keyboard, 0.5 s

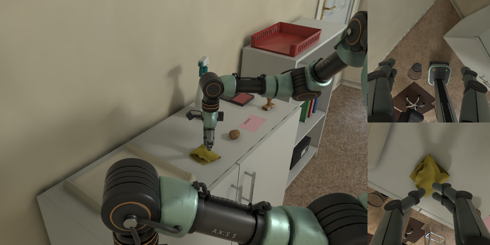R 89 720 1024, 1 100 -1, 3 1 100, 13, tips 0 -15 145, 12 15 146, -12 14 146. L -65 531 314, 0 100 0, -10 0 100, 126, tips 0 75 145, 12 -74 147, -12 -74 147. Camera 778, 0 52 85, 100 0 0

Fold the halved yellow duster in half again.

R> d2 f6 s3 e14
